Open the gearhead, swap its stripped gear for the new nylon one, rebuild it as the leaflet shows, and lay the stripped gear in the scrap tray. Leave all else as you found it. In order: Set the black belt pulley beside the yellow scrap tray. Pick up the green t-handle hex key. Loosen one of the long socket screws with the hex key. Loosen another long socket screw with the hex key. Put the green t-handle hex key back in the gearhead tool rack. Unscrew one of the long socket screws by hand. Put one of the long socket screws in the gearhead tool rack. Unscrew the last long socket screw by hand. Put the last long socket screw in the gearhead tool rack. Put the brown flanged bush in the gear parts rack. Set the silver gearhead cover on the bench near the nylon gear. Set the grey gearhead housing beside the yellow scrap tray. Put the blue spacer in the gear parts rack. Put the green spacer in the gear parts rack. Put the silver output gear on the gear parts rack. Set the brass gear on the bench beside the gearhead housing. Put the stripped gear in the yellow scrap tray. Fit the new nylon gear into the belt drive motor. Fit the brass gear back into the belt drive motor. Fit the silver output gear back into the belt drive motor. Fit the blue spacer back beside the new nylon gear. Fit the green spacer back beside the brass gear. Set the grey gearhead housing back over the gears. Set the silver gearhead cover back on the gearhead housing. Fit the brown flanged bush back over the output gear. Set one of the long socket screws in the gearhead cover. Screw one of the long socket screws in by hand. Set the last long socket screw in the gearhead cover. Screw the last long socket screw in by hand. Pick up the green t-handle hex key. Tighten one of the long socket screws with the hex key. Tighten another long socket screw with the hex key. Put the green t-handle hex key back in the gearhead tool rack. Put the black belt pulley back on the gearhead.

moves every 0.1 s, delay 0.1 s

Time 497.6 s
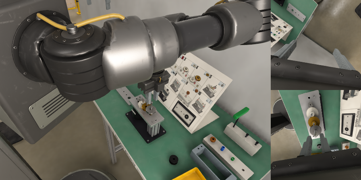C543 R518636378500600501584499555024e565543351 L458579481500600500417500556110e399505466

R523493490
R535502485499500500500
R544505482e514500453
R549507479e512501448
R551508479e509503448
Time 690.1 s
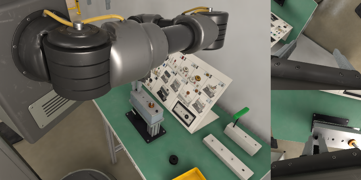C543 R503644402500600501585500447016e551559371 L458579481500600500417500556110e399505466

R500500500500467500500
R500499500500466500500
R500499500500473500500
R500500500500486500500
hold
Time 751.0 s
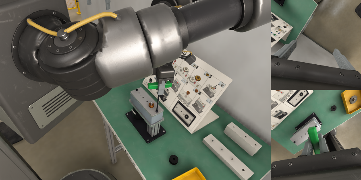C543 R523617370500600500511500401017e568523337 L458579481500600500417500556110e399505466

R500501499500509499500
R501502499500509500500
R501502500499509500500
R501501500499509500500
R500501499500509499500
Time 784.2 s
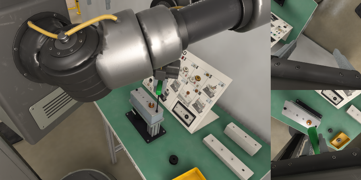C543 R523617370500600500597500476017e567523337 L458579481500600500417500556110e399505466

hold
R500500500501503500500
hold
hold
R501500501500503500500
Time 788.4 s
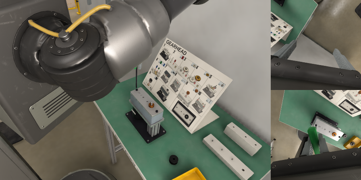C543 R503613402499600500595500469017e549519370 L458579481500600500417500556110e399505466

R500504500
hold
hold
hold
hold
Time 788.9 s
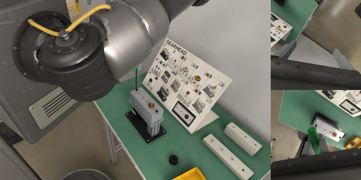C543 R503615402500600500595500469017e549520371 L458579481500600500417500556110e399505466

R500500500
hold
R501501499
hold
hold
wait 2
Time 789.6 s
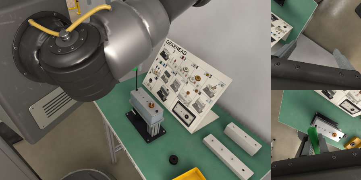C543 R503615402500600500595500469017e549520371 L458579481500600500417500556110e399505466

hold
hold
hold
hold
hold
R500499500
hold
hold
R500499500
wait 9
R500500499
hold
R500501500
R500501500
R500502500
hold
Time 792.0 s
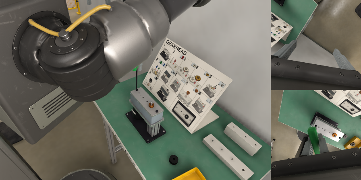C543 R503615402500600500595500469017e549520371 L458579481500600500417500556110e399505466

R500501500
R500501500
hold
R500502499
hold
R500501500
R500500500
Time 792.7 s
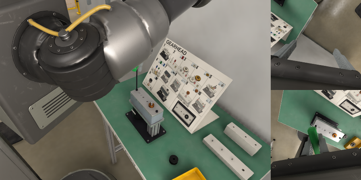C543 R503615402500600500595500469017e549521371 L458579481500600500417500556110e399505466

hold
R500500500
hold
hold
hold
R500501500
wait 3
R500502500
hold
R500502501
hold
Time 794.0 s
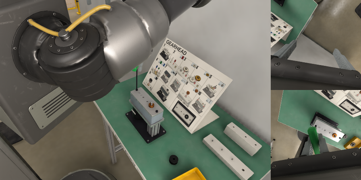C543 R503615402500600500595500469017e549521371 L458579481500600500417500556110e399505466

R500501500
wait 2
R500502500
hold
R500501499
hold
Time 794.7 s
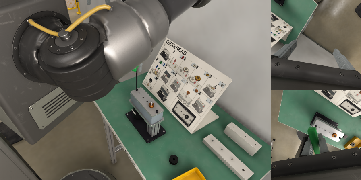C543 R503615402500600500595500469017e549521371 L458579481500600500417500556110e399505466

hold
R500502500
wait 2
R500501500
R501501500
R501502500
hold
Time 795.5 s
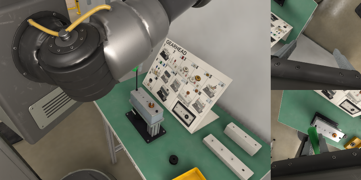C543 R503615402500600500595500469017e549521371 L458579481500600500417500556110e399505466

hold
hold
R500501500
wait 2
R500502500
hold
R499501500
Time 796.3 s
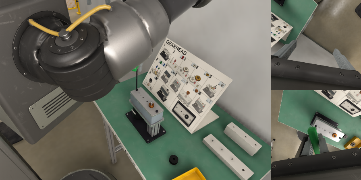C543 R503615402500600500595500469017e549521371 L458579481500600500417500556110e399505466

hold
R500502500
hold
hold
R500501500
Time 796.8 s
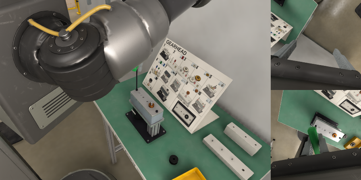C543 R503615402500600500595500469017e549521371 L458579481500600500417500556110e399505466

hold
hold
R500502500
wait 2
R500499500
R500498499501500500500
R500497499
R500497497502500500500
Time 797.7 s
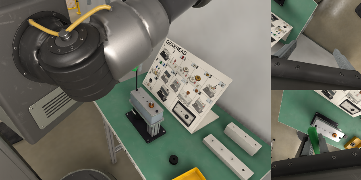C543 R503615402500600500595500469017e549521371 L458579481500600500417500556110e399505466

hold
hold
hold
hold
hold
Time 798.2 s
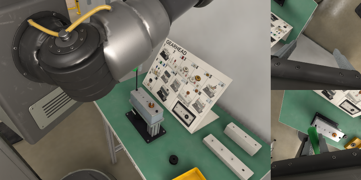C543 R503614401500600502595501469017e550520370 L458579481500600500417500556110e399505466

hold
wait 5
R500501500
R500502500
R500502500
R500502500
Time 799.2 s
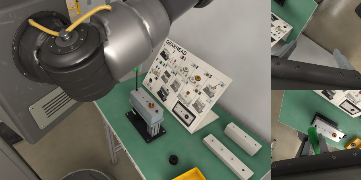C543 R503615401500600502595501469017e550521370 L458579481500600500417500556110e399505466

R500502500
R499502500
hold
R500500500
hold
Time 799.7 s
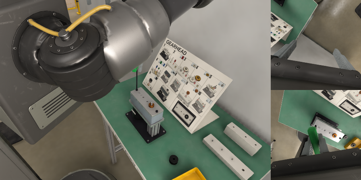C543 R503615401500600502595500469017e550521370 L458579481500600500417500556110e399505466

hold
hold
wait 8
R500501500
hold
R500502500500502500500
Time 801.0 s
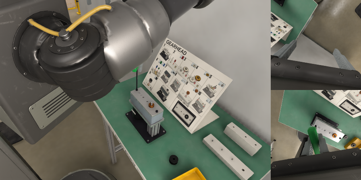C543 R503615401500600502595501469017e550521370 L458579481500600500417500556110e399505466

R500502500500505500500
R500502500500508500500
R500501500500509500500
R500501500500509500500
R500502500500509500500
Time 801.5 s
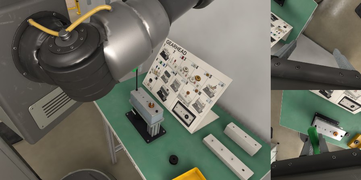C543 R503615401500600502591501459017e550521370 L458579481500600500417500556110e399505466

R500502500500509500500
R500502500500509500500
R500501500500509500500
R501501499500509500500
R501502499500509500500
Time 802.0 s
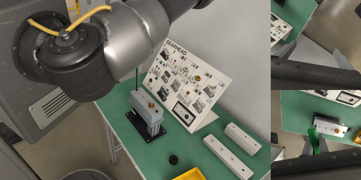C543 R503615401500600502584501446017e550522370 L458579481500600500417500556110e399505466

R501502499500509500500
R501502499500509500500
R501502499500509500500
R500501500499509499500
R500502500499509499500
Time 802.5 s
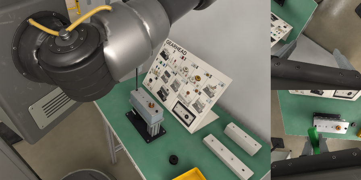C543 R503615401500600502575502434017e550522370 L458579481500600500417500556110e399505466

R501502501499509500500
R501502500500509500500
R501501500500509500500
R500501500500509499500
R500502500500509499500
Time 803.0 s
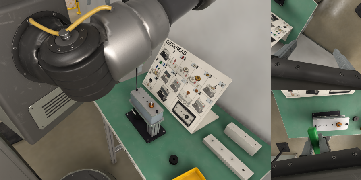C543 R503615401500600501564501423017e550523370 L458579481500600500417500556110e399505466

R500502500500509499500
R501501500500509500500
R501501500500509500500
R501502500500509500500
R501502499500509500500
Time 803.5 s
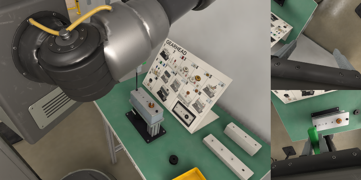C543 R503615401501600501552500414017e550523371 L458579481500600500417500556110e399505466

R500501499500509499500
R500501499500509499500
R501501499500509500500
R501502499500509500500
R501502499500508500500
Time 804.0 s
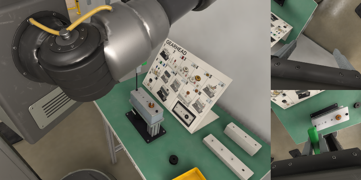C543 R503615401501600501538501407017e550523371 L458579481500600500417500556110e399505466

R500502500499508499500
R500501500499509499500
R502501500499509500500
R501502499500509500500
R501502500500509500500
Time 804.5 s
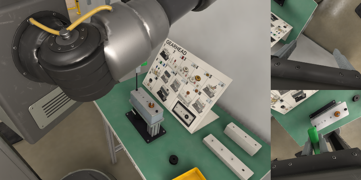C543 R503615401501600500524500403017e550524371 L458579481500600500417500556110e399505466

R500502500500509499500
R500501499500509499500
R500501499500509499500
R501502499500509500500
R501502501499509500500
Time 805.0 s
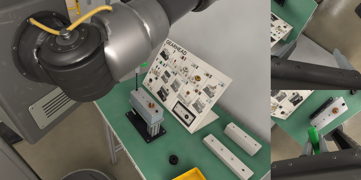C543 R503615401502600501509501400017e550524371 L458579481500600500417500556110e399505466

R501501499500509500500
R501501499500509500500
R501502500500509500500
R501502501499509500500
R500502500500509499500
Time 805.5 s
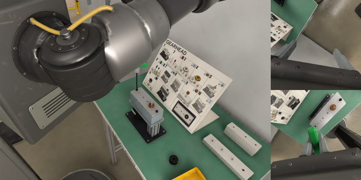C543 R503616401501600500493500400017e550524371 L458579481500600500417500556110e399505466

R500501500500509499500
R500501500500509499500
R501502499500509500500
R501502499500509500500
R501502499500509500500
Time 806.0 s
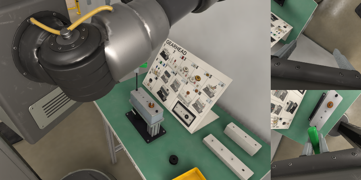C543 R503616401501600500478500402017e550525371 L458579481500600500417500556110e399505466

R500501499500509499500
R500501499500508499500
R501502500499508500500
R501502501499509500500
R501501499500509500500
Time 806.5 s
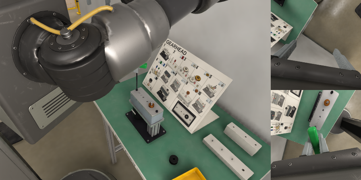C543 R503616401501600499464500407017e550525371 L458579481500600500417500556110e399505466

R500501500500509499500
R501501499500509500500
R501502499500509500500
R501502500500509500500
R500501499500509499500
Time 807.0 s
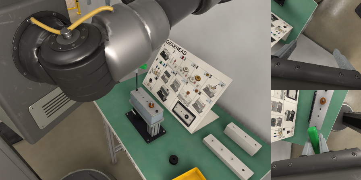C543 R503616401501600499450500414017e551526371 L458579481500600500417500556110e399505466

R500501499500509499500
R501501501499508500500
R501501501499509500500
R501502500500509500500
R500502500500509499500
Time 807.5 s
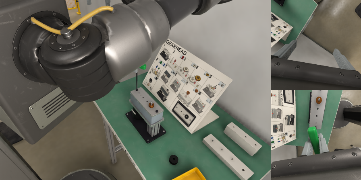C543 R503616401501600498437499422017e550526371 L458579481500600500417500556110e399505466

R500501500500509499500
R500501499500509499500
R501501499500507500500
hold
hold
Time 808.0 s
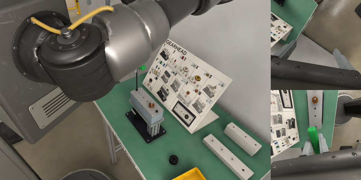C543 R503616401501600499427500431017e550526371 L458579481500600500417500556110e399505466

hold
R500499500
R500497500
R500496500e498493500
R500496500e498491499
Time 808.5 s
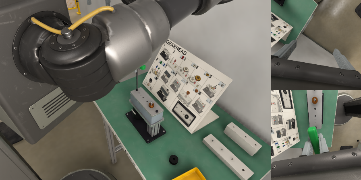C543 R503615401501600498427500432017e550526371 L458579481500600500417500556110e399505466

R500496500e498492499
hold
hold
hold
R500500500500490500500e497491501
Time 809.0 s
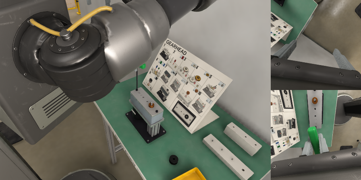C543 R503614401501600498427500431017e550524371 L458579481500600500417500556110e399505466

R500500500500473500500e492480501
R500499500500459500500e493481501
R499499499500454500500e496490500
R499499499501452500500e499496499
R500501499501453500500e500498499
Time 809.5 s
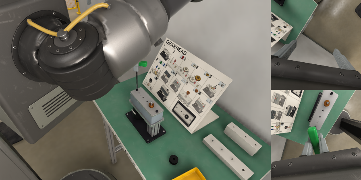C543 R503614401502600499475500403017e548518371 L458579481500600500417500556110e399505466

R501500501500454500500e500498499
R501500500500453500500e500498499
R500500500500452500500e500498499
R499500500500453500500e500498499
R499500500500453500500e500499499
